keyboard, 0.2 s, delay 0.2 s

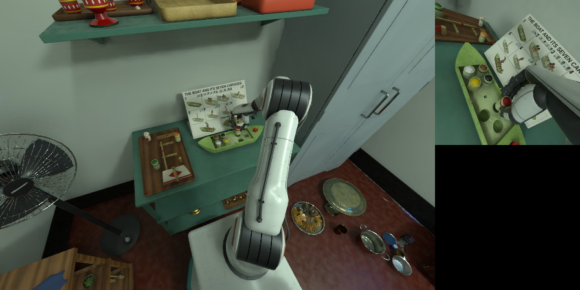R 131 698 741, 0 100 -1, -81 0 59, 26, tips 21 42 177, 34 87 178, 9 90 178, -14 61 79, -31 59 72. Base. Camera 788, 0 76 65, 100 0 0

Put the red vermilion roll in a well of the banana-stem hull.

> f1 x15
